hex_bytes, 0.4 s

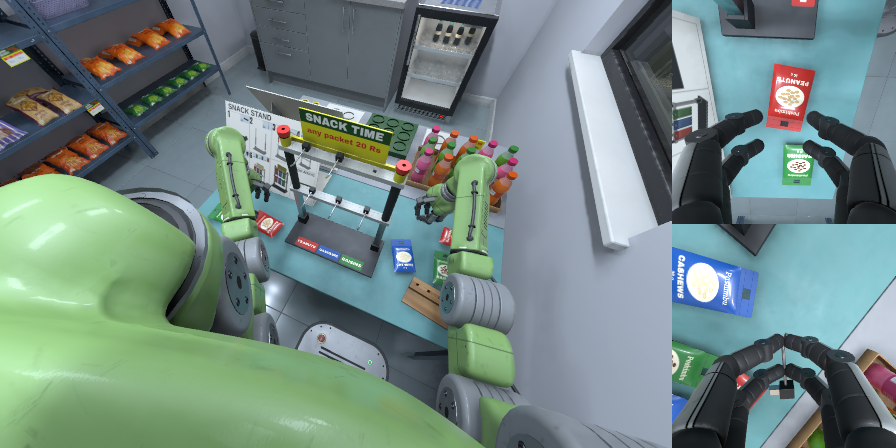R 300 641 421, -13 98 17, -23 -19 95, 0, tips 19 -6 146, 18 7 146, -18 7 146, -18 -7 145. L -275 629 457, 0 100 0, -40 0 -92, 45, tips 18 31 146, 18 -30 146, -18 -30 146, -18 30 146. Base. Camera 753, 0 86 51, 100 0 0

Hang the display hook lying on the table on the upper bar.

8C571B53F58E95E6A0FF0800800800800800800800800800800800800800800800800800800A46800800800800800800800800800800800800800800800
